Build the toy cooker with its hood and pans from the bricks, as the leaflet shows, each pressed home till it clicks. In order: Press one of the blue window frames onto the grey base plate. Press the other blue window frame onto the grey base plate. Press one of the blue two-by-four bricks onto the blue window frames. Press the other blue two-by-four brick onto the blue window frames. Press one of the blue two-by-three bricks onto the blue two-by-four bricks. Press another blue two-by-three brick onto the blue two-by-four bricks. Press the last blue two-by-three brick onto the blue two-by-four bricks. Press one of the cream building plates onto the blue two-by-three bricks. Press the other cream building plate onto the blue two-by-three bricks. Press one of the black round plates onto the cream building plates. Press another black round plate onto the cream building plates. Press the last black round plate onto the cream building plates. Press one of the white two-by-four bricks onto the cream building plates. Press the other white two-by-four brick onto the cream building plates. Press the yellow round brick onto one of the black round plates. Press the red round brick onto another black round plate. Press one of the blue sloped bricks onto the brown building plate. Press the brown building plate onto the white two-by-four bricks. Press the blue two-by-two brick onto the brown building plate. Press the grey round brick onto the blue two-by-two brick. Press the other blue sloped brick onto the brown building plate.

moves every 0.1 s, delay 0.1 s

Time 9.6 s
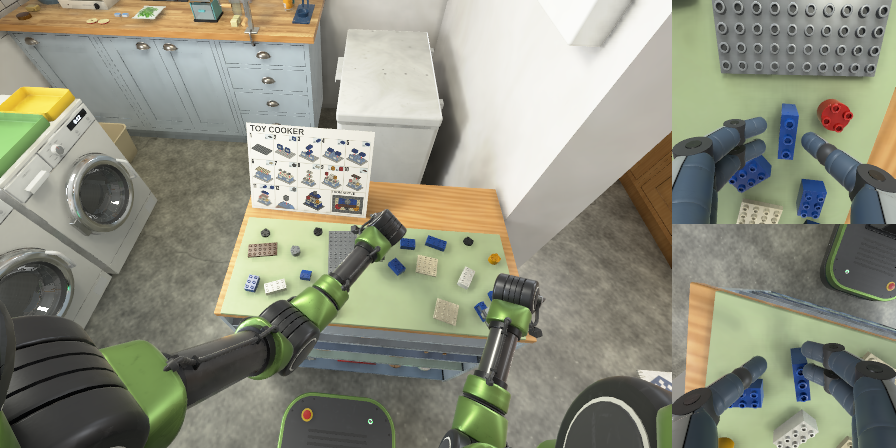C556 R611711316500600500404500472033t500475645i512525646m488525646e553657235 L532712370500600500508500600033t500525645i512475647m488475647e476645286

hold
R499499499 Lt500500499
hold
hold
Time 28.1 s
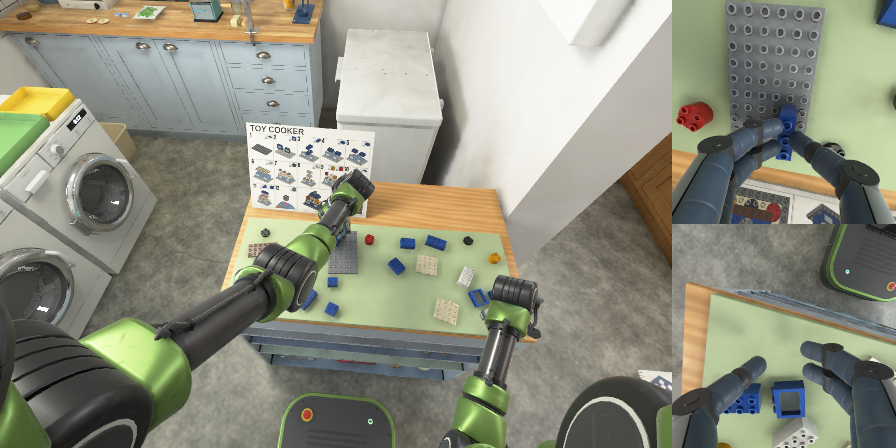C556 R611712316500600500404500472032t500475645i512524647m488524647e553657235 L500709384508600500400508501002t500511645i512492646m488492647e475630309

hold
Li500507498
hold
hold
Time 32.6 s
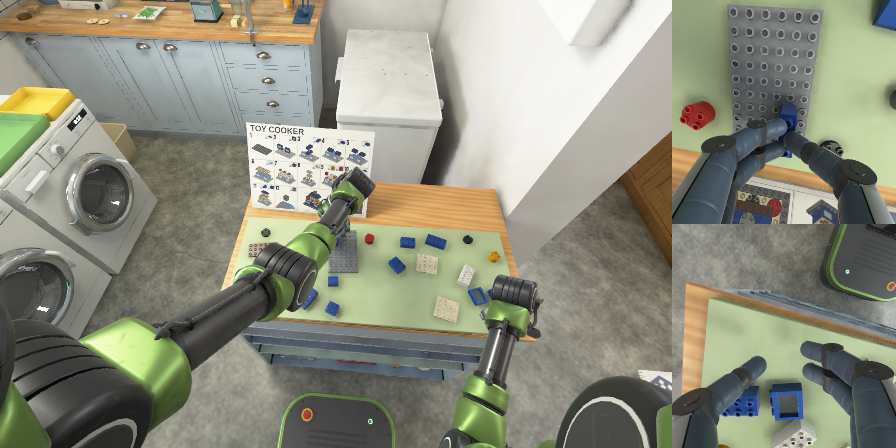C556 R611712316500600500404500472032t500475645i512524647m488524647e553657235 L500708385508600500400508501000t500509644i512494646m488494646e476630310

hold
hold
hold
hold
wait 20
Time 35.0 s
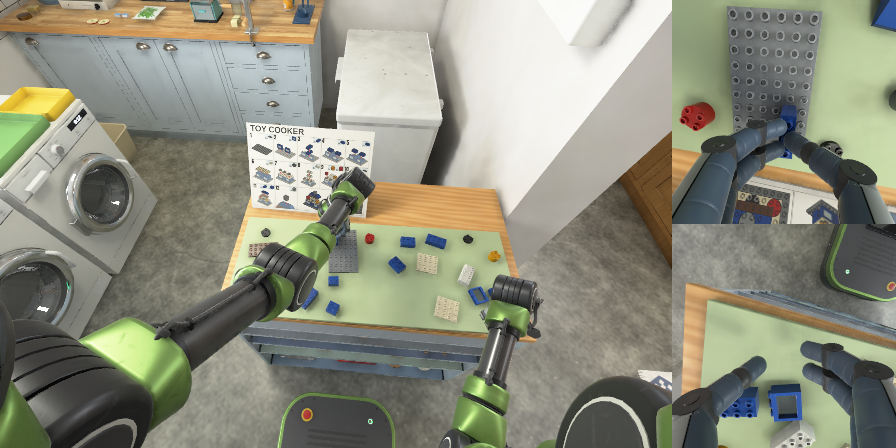C556 R611712316500600500404500472032t500475645i512524647m488524647e553657235 L500708385508600500400508501000t500509644i512494646m488494646e476630310

hold
hold
hold
hold
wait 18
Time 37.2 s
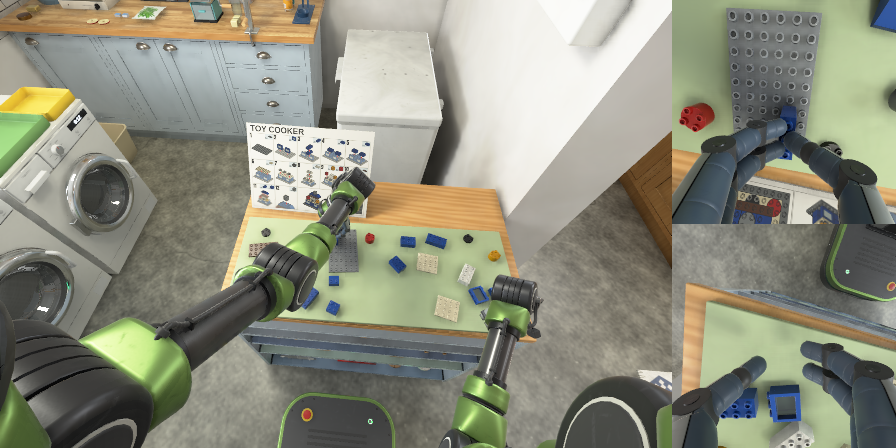C556 R611712316500600500404500472032t500475645i512524647m488524647e553657235 L500708385508600500400508501000t500509644i512494646m488494646e476630310

hold
hold
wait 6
L499503497t500492496i500508496m500508496
L499500497t500491496i500509496
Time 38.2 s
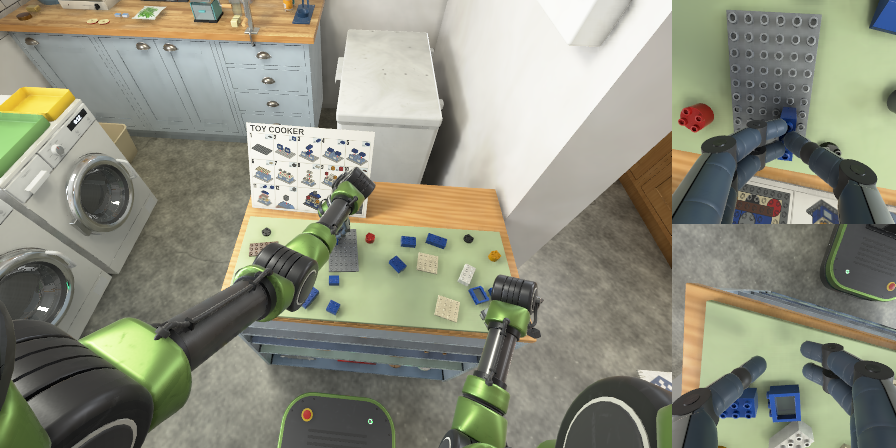C556 R611712316500600500404500472032t500475645i512524647m488524647e553657235 L500708385508600500400508501000t500509644i512494646m488494646e476630310

L499496497
L499489499
L500484500i500503499m500503499
L500483499m500503499
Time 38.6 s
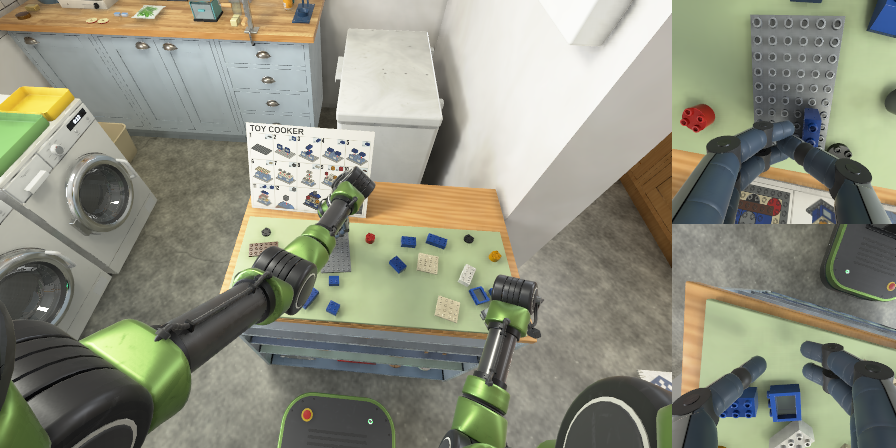C556 R611712316500600500404500472032t500475645i512524647m488524647e553657234 L500707383508600500400508501000t500502641i512500643m488500643e475631307

L500486499i500503499
L500489499m500503499
hold
hold
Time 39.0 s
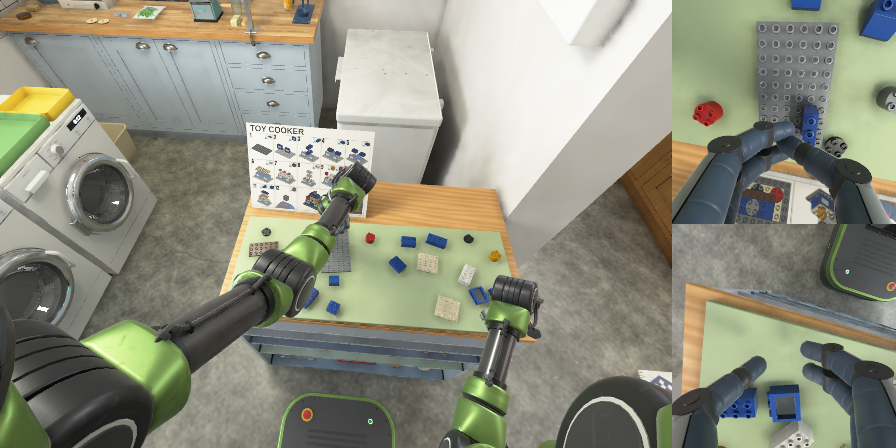C556 R611712316500600500404500472032t500475645i512524647m488524647e553657235 L500702384508600500400508501000t500502641i512501643m488501643e475632307

Li500503499
Lt500497499
L499499499
Lm500503499
L498499499t500498500i500501499m500501500
L496499499500499501500t500504502i500495501m500495501
L493499500t500513504i500486503m500486503
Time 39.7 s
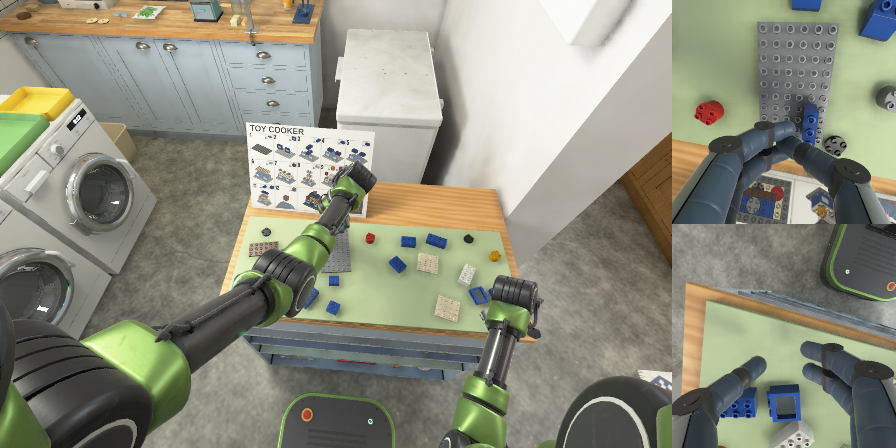C556 R611712316500600500404500472032t500475645i512524647m488524647e553657235 L500702384508600500400508501000t500502641i512501644m488501644e475632307

L491500500500498503500t500518504i500481503m500481503
L489500501500498503500t500512503i500488502m500488502
L488501501500497504500t500513501i500486500m500486500
L488502501500497503500t500506500i500493500m500493500
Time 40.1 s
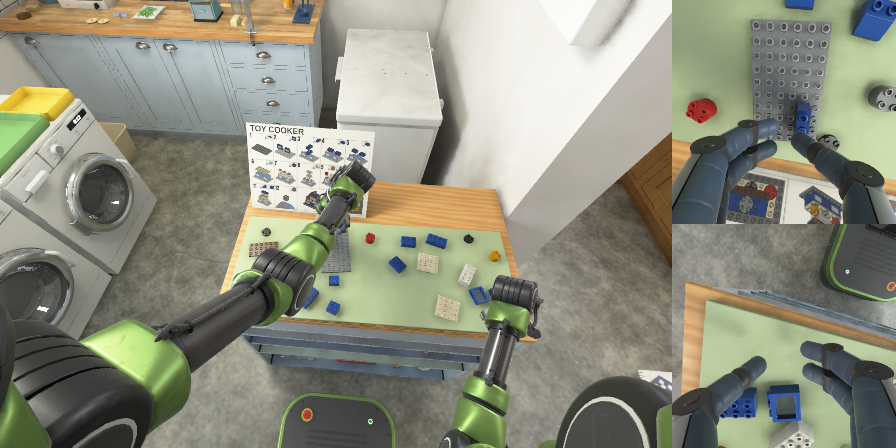C556 R611712316500600500404500472032t500475645i512524647m488524647e553657235 L498702384505600500400505499014t500517645i512485647m488485647e474631307

L489504501500497503500t500507500i500492500m500492500
L490506501500498503500
L493507500
L495509500
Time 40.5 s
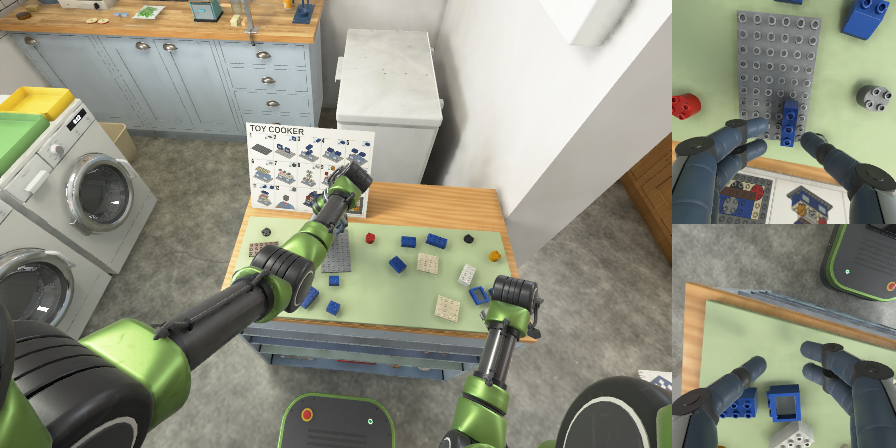C556 R611712316500600500404500472032t500475645i512524647m488524647e553657235 L494704385501600500400501496031t500525645i512476647m488476647e474630309

L497509499
L498510499
L499511499
L499510499
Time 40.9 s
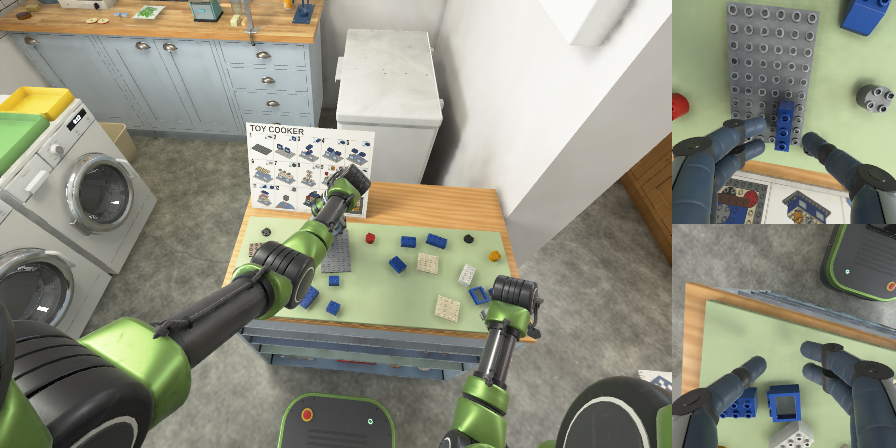C556 R611712316500600500404500472032t500475645i512524647m488524647e553657235 L493707385500600500400500496034t500526645i512475647m488475647e474629310

L499508499
L499505499
hold
hold
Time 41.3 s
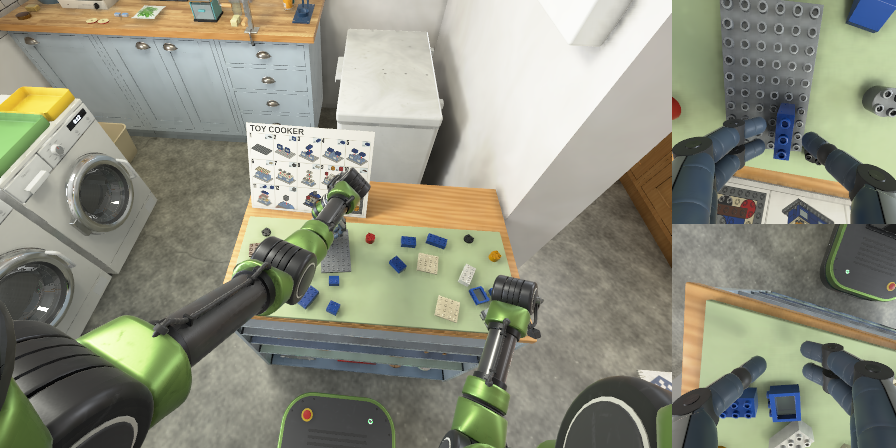C556 R611712316500600500404500472032t500475645i512524647m488524647e553657235 L493710385500600500400500496034t500526645i512475647m488475647e475628311

hold
Lt500496500i500504500m500504500
Lt500495500i500505500m500505500
Lt500498500i500501500m500501500
Lt500495499i500504499m500504499
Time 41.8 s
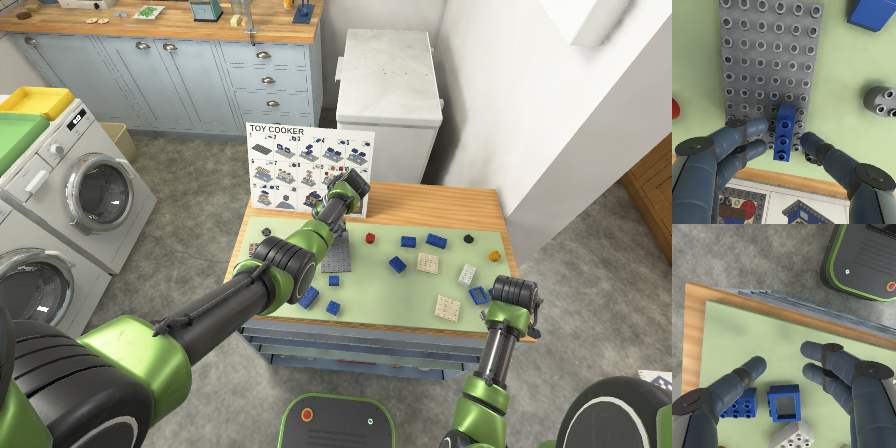C556 R611712316500600500404500472032t500475645i512524647m488524647e553657235 L493710385500600500400500496028t500523645i512478647m488478647e475628311

Lt500497500i500503500m500503500
Lt500496500i500505500m500504500
Lt500496500i500504500m500504500
Li500504500m500504500
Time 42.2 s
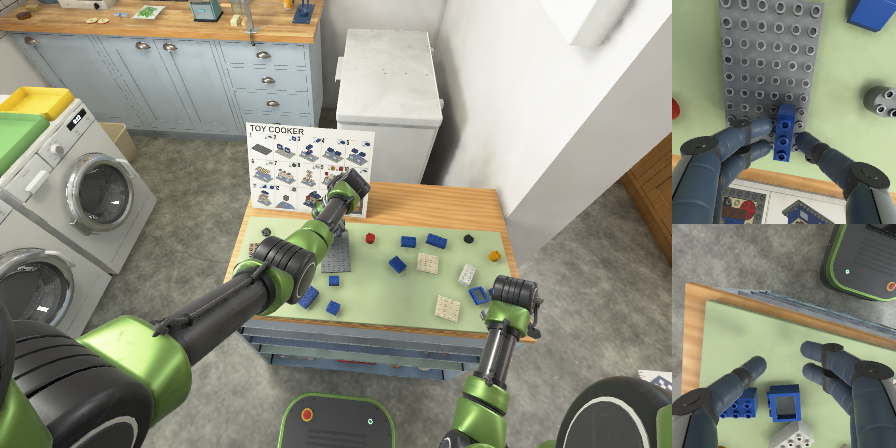C556 R611712316500600500404500472032t500475645i512524647m488524647e553657235 L493710385500600500400500496021t500519645i512481646m488481646e475628311

Lt500496499i500503499m500503499
Lt500490497i500508498m500507498
Lt500499500i500501500m500501500
Lt500497499i500503499m500503499
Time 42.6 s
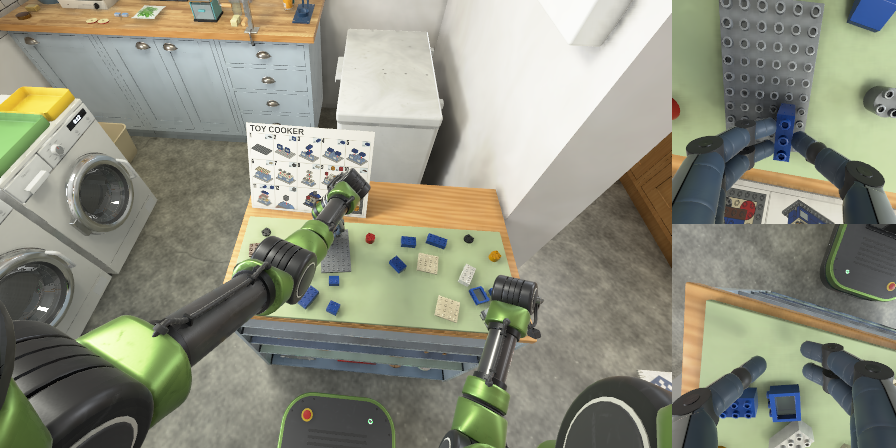C556 R611712316500600500404500472032t500475645i512524647m488524647e553657235 L493710385500600500400500496011t500514644i512486646m488485646e475628311

Lt500501501i500500501m500499501
Lt500497499i500503499m500502499
Lt500494498i500505499m500505499
Li500505498
Lt500496499m500504499
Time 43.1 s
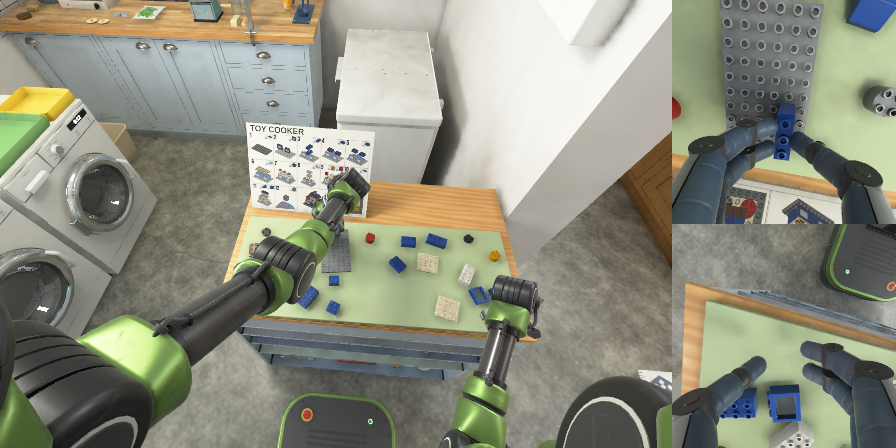C556 R611712316500600500404500472032t500475645i512524647m488524647e553657235 L493710385500600500400500496009t500513644i512486646m488486646e475628312

Li500503499m500502499
Lt500498500i500502500
Lt500499500i500501500m500501500
hold
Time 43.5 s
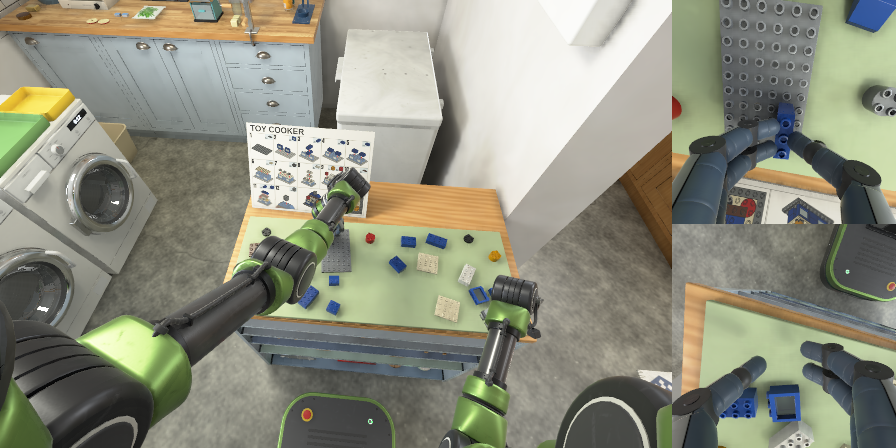C556 R611712316500600500404500472032t500475645i512524647m488524647e553657235 L493710386500600500400500496007t500511644i512487646m488487645e475628312

Li500501500m500501500
Lt500503501i500498501m500498501
L498501498t500509502i500492501m500493501
L498500498t500513502i500489501m500490501
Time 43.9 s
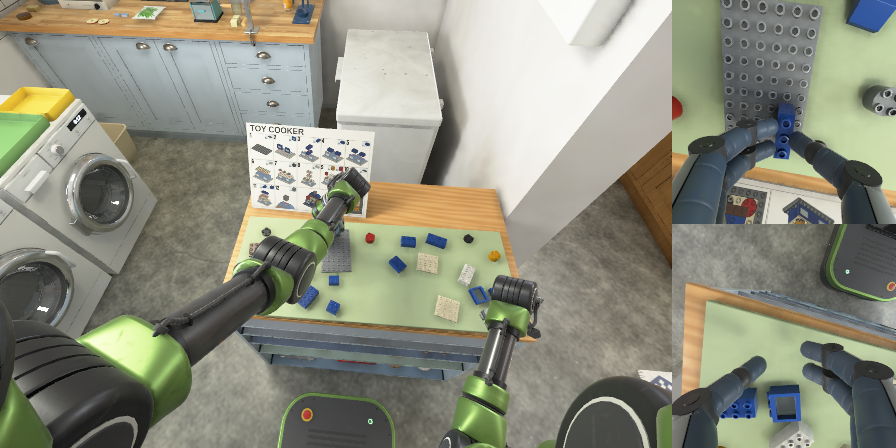C556 R611712316500600500404500472032t500475645i512524647m488524647e553657235 L493710385500600500400500496012t500514644i512485646m488485646e475628312

L499497499i500491500
hold
Lt500503500
Lm500499500
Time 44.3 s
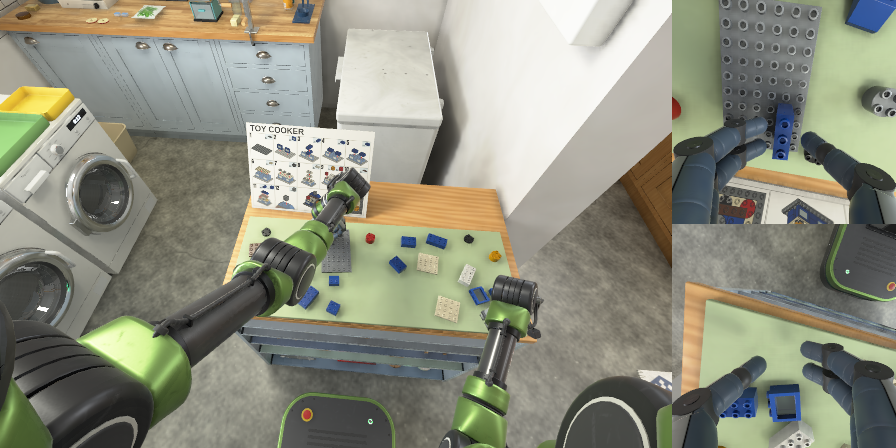C556 R611712316500600500404500472032t500475645i512524647m488524647e553657234 L493710385500600499400500496032t500525646i512476647m488476647e475628311

hold
L499499499
hold
L499496499
L499490499
L498483497
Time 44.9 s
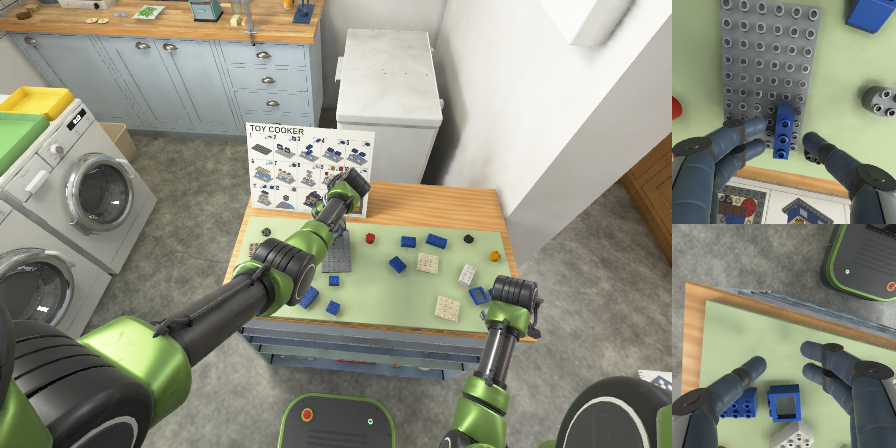C556 R611712316500600500404500472032t500475645i512524647m488524647e553657234 L493709385500600500400500496034t500526646i512475646m488475647e475628311

L498476494500502500500
L496476487500505500500
L494480479500509500500
L492486471500511500500
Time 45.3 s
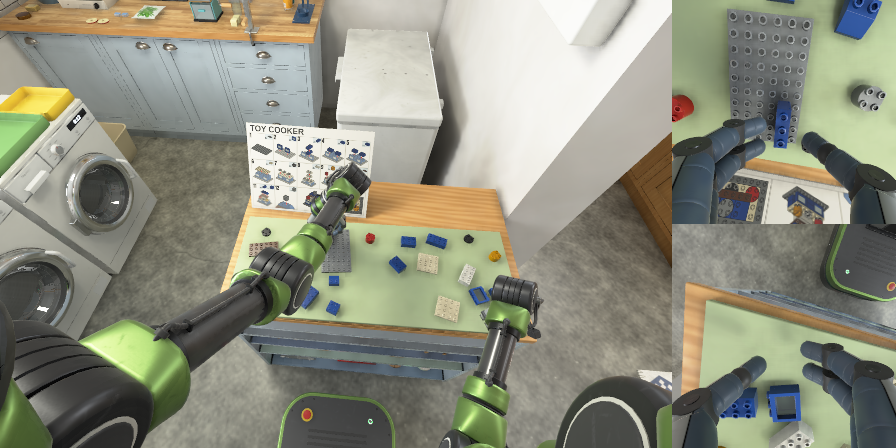C556 R611712316500600500404500472032t500475645i512524647m488524647e553657234 L492702383500600500400500499034t500526646i512475646m488475647e472635304

L491490466500513500500
L491492464500513500500
L490493463500514500500
L489494464500514500500
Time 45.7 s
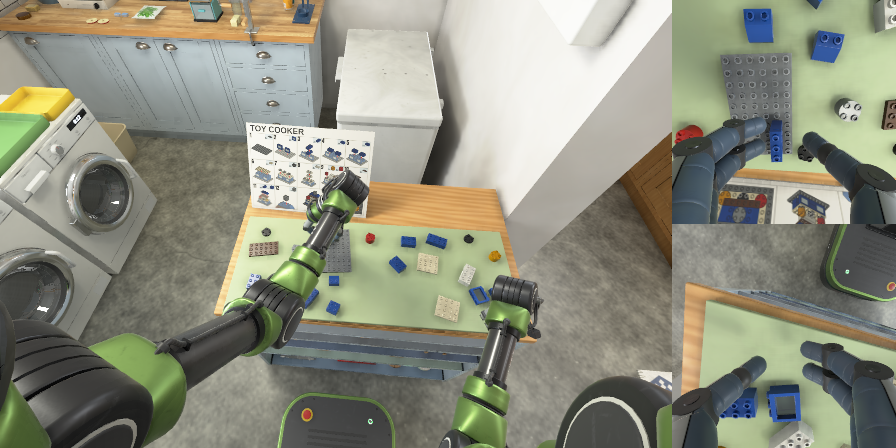C556 R611712316500600500404500472032t500475645i512524647m488524647e553657235 L490698372501600500401500514034t500526646i512475646m488475647e467645291

L489496465500514500500
L489498465500514500500
L489500465500514500500
L490502465500514500500
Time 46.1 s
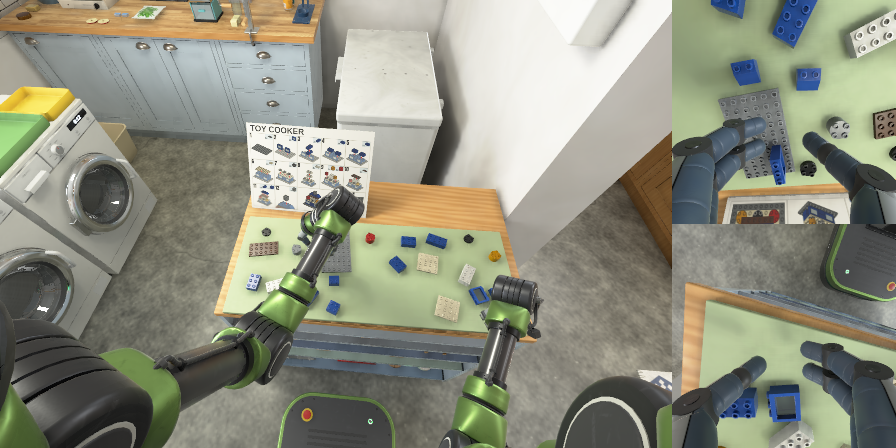C556 R611712316500600500404500472032t500475645i512524647m488524647e553657235 L487697362501600500404501528034t500526646i512475646m488475647e463650281

L492503465500513500500
L492503464500513500500
L492503464500513500500
L492505465500514500500
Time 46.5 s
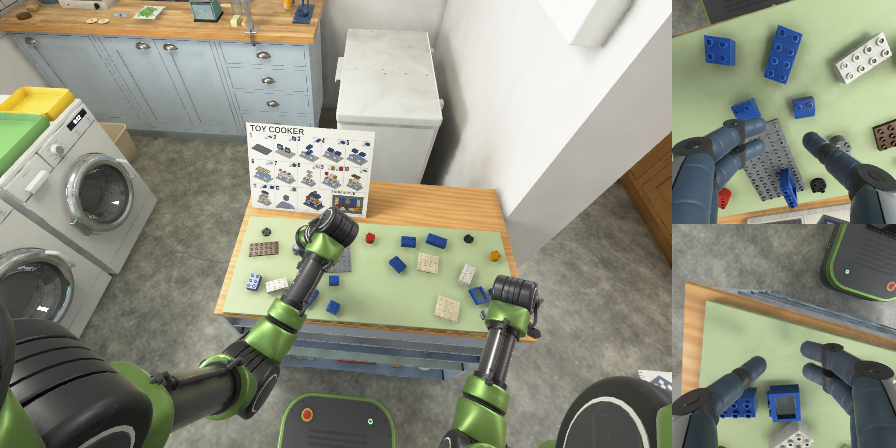C556 R611712316500600500404500472032t500475645i512524647m488524647e553657235 L484698351501600500409500542034t500526646i512475646m488475647e457655269

L492507466499514500500
L493512470500512500500
L495518476500509500500
L496522484500506500500
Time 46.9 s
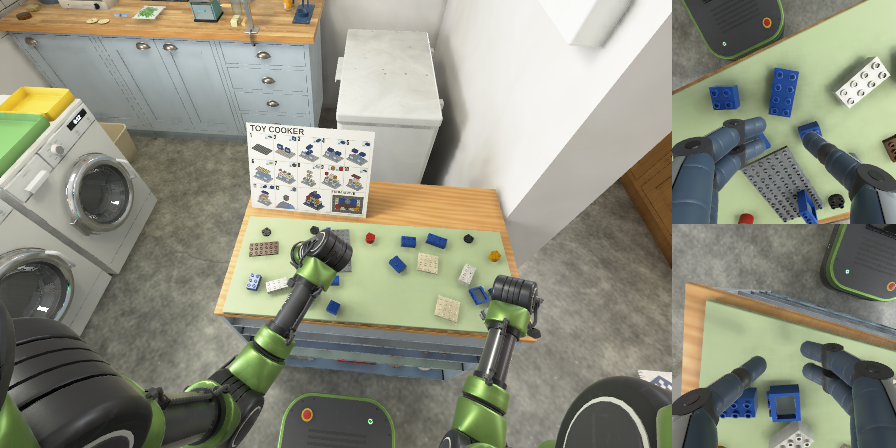C556 R611712316500600500404500472032t500475645i512524647m488524647e553657235 L482700340501600500417501556034t500526646i512475646m488475647e451657257

L498522492
L499517497
hold
hold
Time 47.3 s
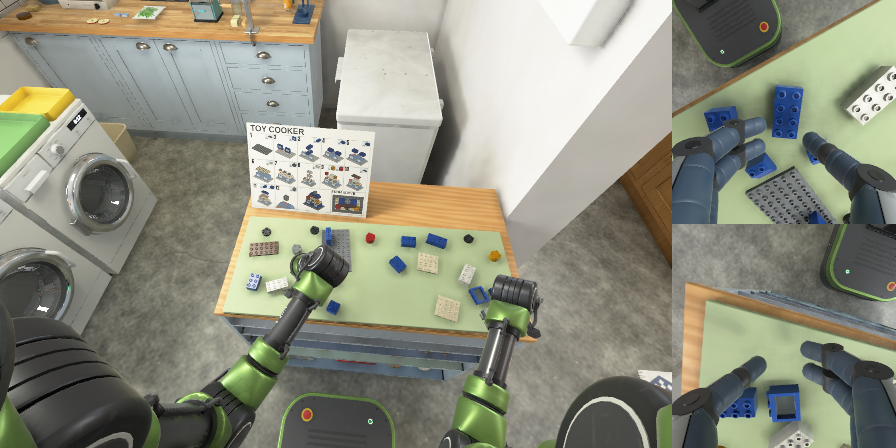C556 R611712316500600500404500472032t500475645i512524647m488524647e553657235 L481708336500600500420501561034t500526646i512475646m488475647e448657253

hold
hold
L499501499t500503500i500496500m500496500
L498503500t500508500i500492500m500492500
L498506500
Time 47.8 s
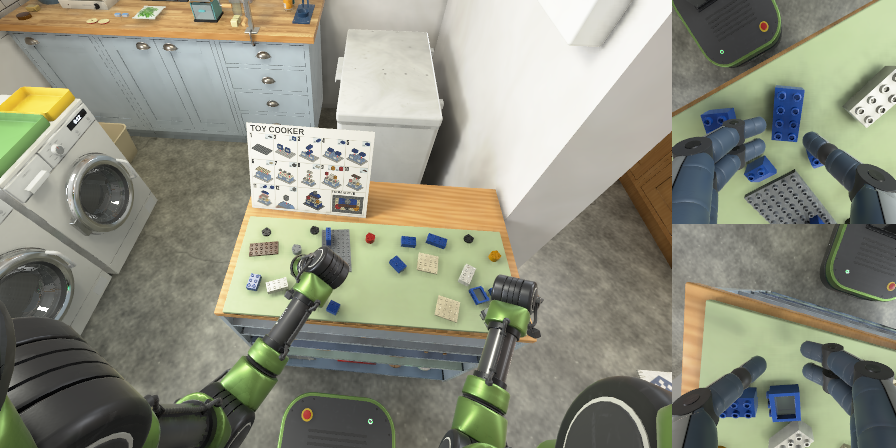C556 R611712316500600500404500472032t500475645i512524647m488524647e553657235 L481708336501600500420501560035t500527646i512474647m488475647e448657253

L498508500500500501500
L498510500
L499511499
L499510499
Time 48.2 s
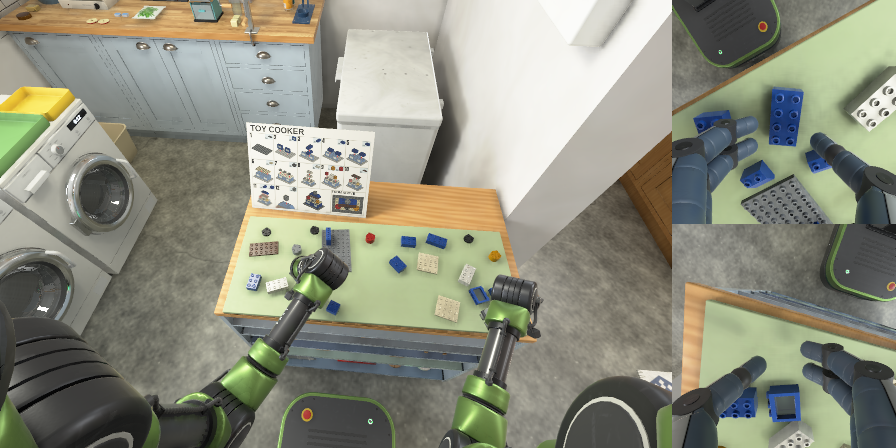C556 R611712316500600500404500472032t500475645i512524647m488524647e553657235 L481711336500600500420500560049t500534646i512467647m488468647e448657253

L499510498
L499510499
L499511500
L499509499
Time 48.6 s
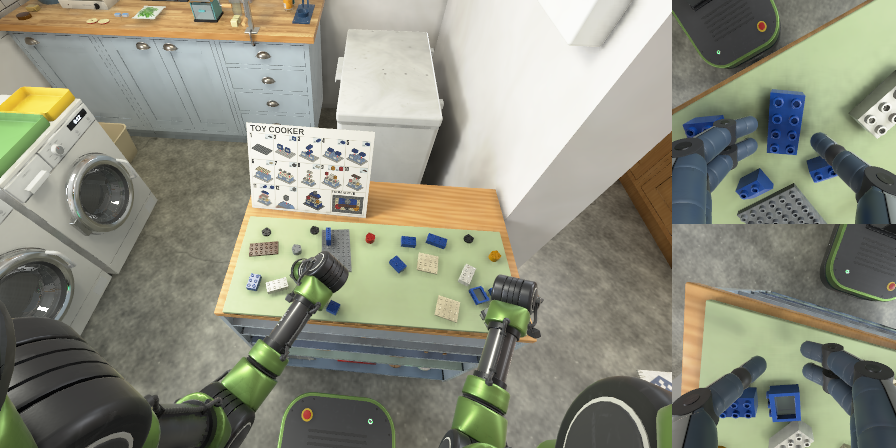C556 R611712316500600500404500472032t500475645i512524647m488524647e553657235 L480715336500600500420500560050t500534646i512467647m488468647e448657253

L499507499
L500504499
hold
hold
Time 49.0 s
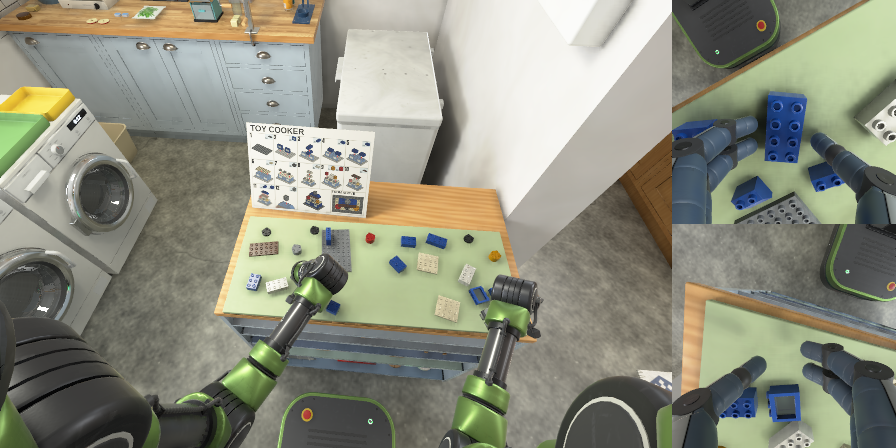C556 R611712316500600500404500472032t500475645i512524647m488524647e553657235 L480718336500600500420500560050t500534646i512467647m488468647e448657253

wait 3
Lt500494500i500505500m500506500
hold
Lt500494500i500505500m500506500
Lt500494500i500505500m500506500
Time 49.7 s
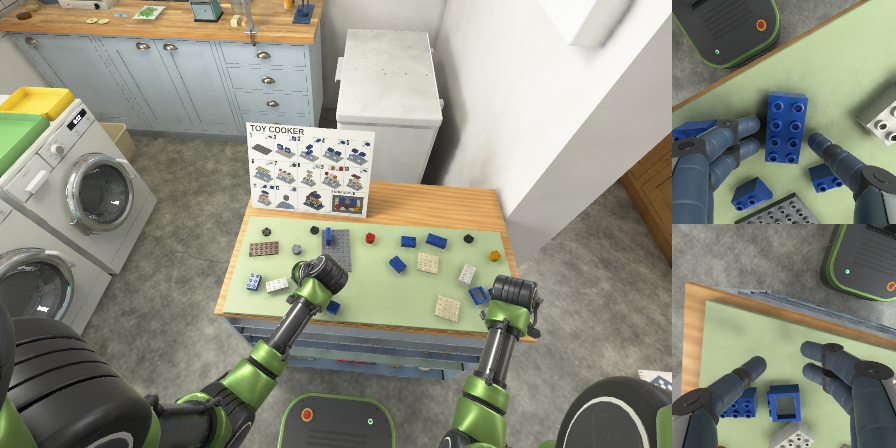C556 R611712316500600500404500472032t500475645i512524647m488524647e553657235 L480718336500600500420500560041t500529646i512471647m488472647e448657253

Lt500494500i500505500m500506500
Lt500494500i500505500m500506500
Lt500494500i500505500m500506500
Lt500494499i500505500m500506499
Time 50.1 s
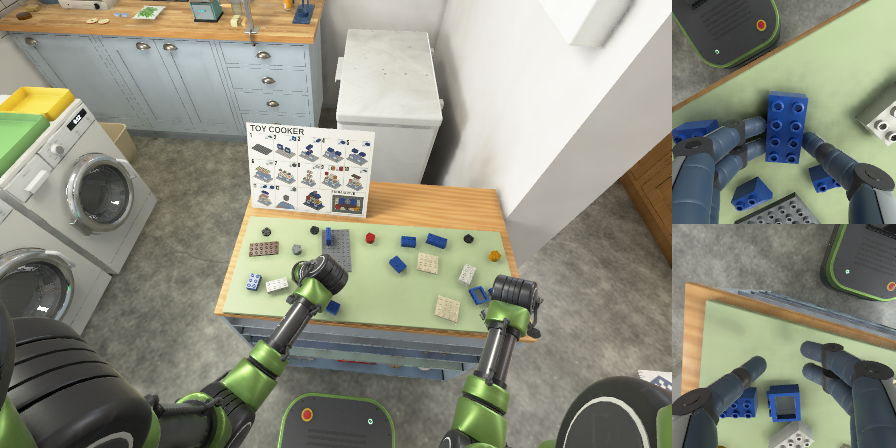C556 R611712316500600500404500472032t500475645i512524647m488524647e553657235 L480718336500600500420500560030t500524646i512476647m488478647e448657253

Lt500493499i500505500m500507499
Li500506500
Lt500499500i500506500m500506500
Lt500499499i500507499m500501499
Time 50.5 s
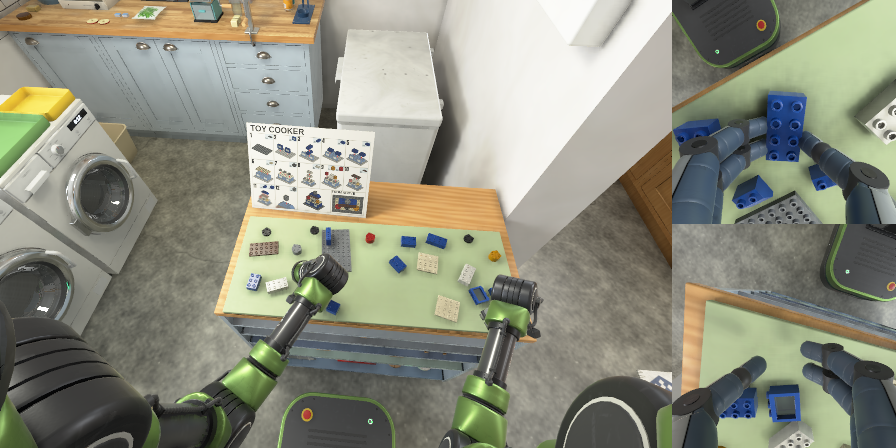C556 R611712316500600500404500472032t500475645i512524647m488524647e553657236 L481717337500600500420500561024t500520646i512479647m488480647e448657253

Lt500495499i500504499m500503499
Lt500490497i500505498m500506498
L498501499t500489497i500506498m500507498
L499496499
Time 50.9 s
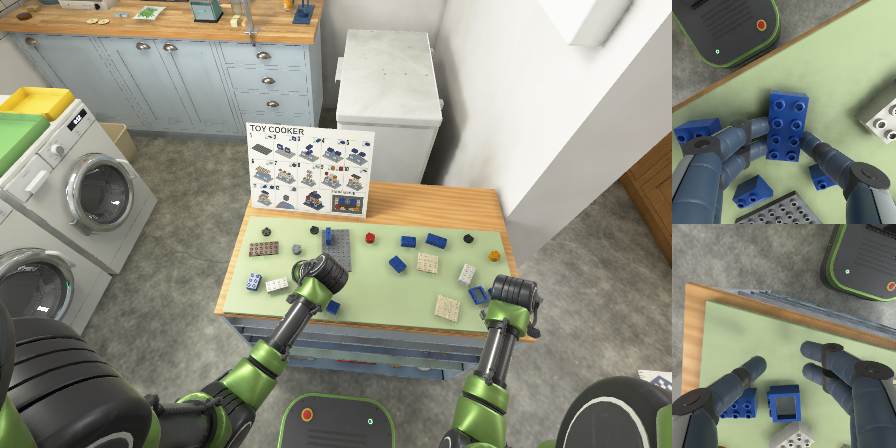C556 R611712316500600500404500472032t500475645i512524647m488524647e553657236 L481717337500600500420500560023t500520646i512480647m488480647e448657253

L499490499
L500480499
L500472499500501500500
L497470502500504500500
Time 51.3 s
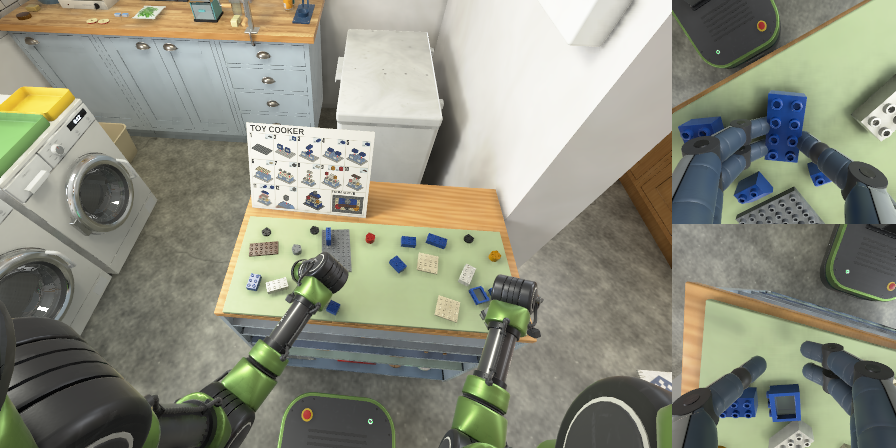C556 R611712316500600500404500472032t500475645i512524647m488524647e553657235 L480715336500600500420500560021t500518645i512481647m488481647e448657253

L492472507500507500500
L484477513500511500500
L479481517500514500500
L477485520500517500500
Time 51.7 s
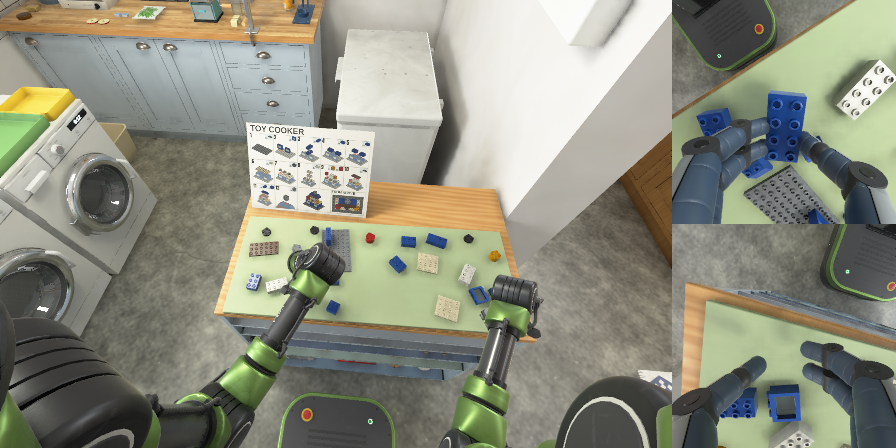C556 R611712316500600500404500472032t500475645i512524647m488524647e553657235 L478705338500600500425500566021t500518645i512481647m488481647e448657253

L477487521501518500500
L477490522501518499500
L476492522501519500500
L475494523501519500500
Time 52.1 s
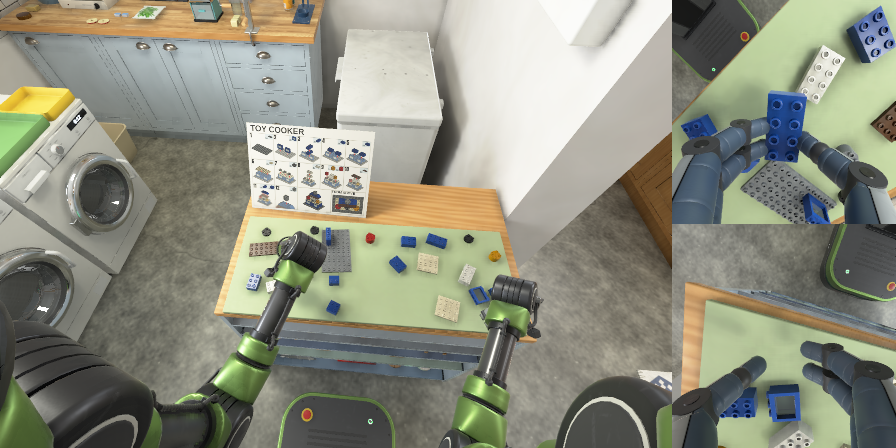C556 R611712316500600500404500472032t500475645i512524647m488524647e553657235 L470701346500600499441501581021t500518645i512481647m488481647e447657253

L475495523501519500500
L475496522500519500500
L474496522500519500500
L474497522501519500500
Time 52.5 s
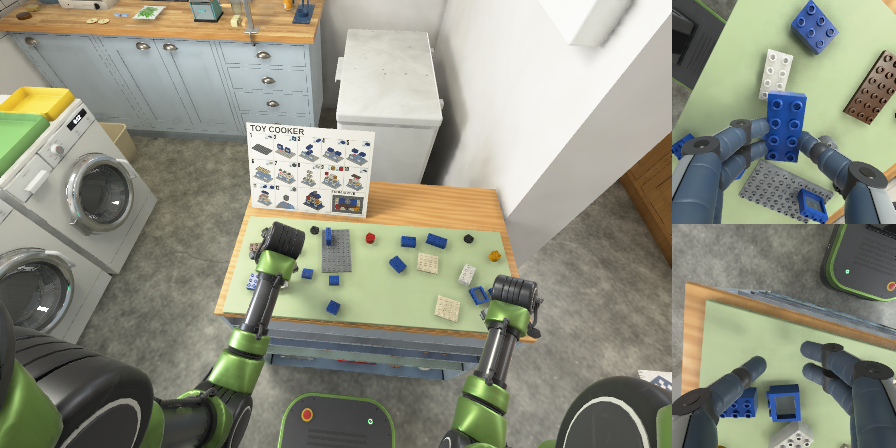C556 R611712316500600500404500472032t500475645i512524647m488524647e553657235 L463699353500600499459501591021t500518645i512481647m488481647e447657255

L474498521501519500500
L478499519501517500500
L483499515501513500500
L490499509501508500500
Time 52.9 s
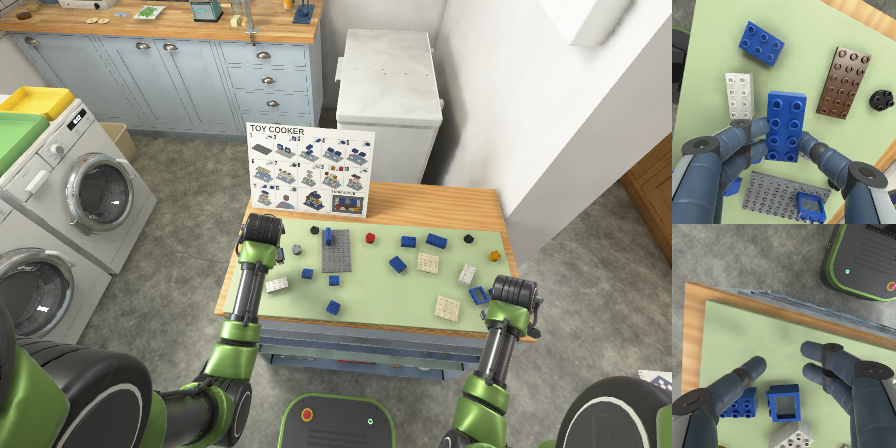C556 R611712316500600500404500472032t500475645i512524647m488524647e553657235 L454699362500600499481501598021t500518645i512481647m488481647e447657260

hold
hold
hold
hold
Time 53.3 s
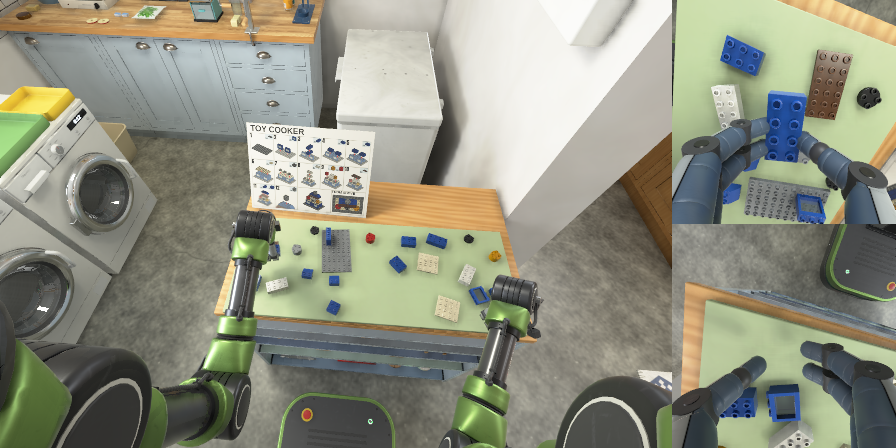C556 R611712316500600500404500472032t500475645i512524647m488524647e553657235 L452699363500600500486500599021t500518645i512481647m488481647e447657260

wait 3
L500500499
hold
hold
R499490498
R498481498500501500500
R499471499500506500500
R499467500500513500500
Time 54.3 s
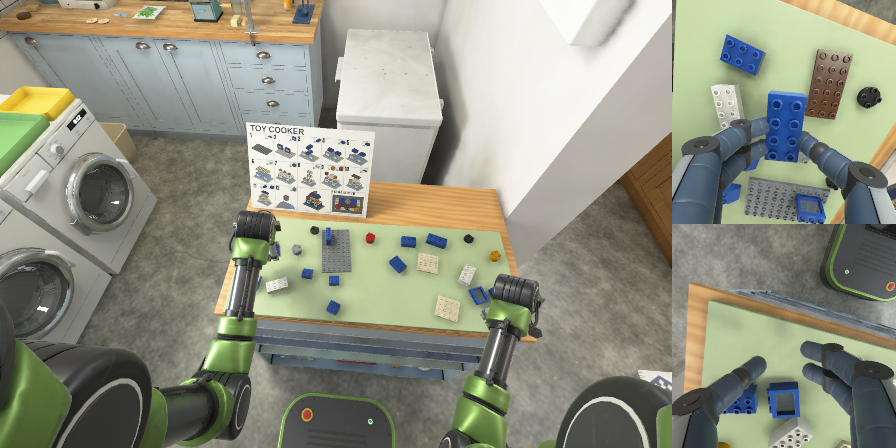C556 R611708316500600500404500473032t500475645i512524647m488524647e553657235 L452699363500600500486500599021t500518645i512481647m488481647e447657260

R500471500500518500500
R501479500501522500500
R502488501504522500500
R504494503508522500500
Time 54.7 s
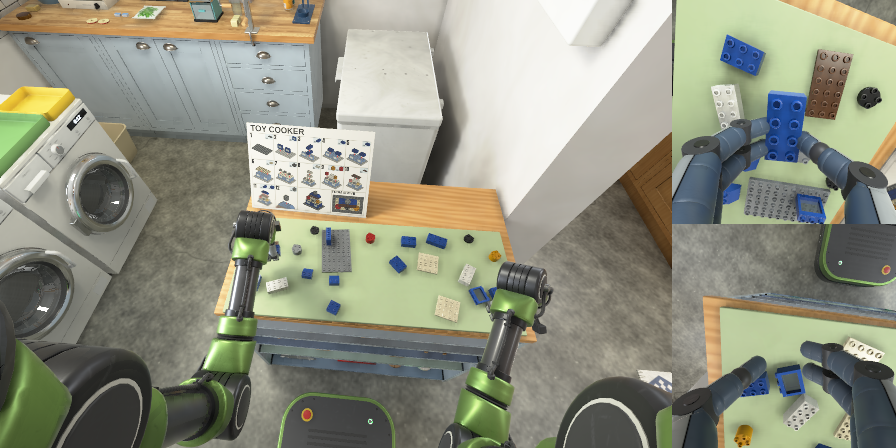C556 R611699316500600501400500493032t500475645i512524647m488524647e555657238 L452699363500600500486500599021t500518645i512481647m488481647e447657260

R505497504511521500500
R505498505512521500500 L500499499
R505498506512521500500
R505497506512521500500t500495500i500505500m500504500
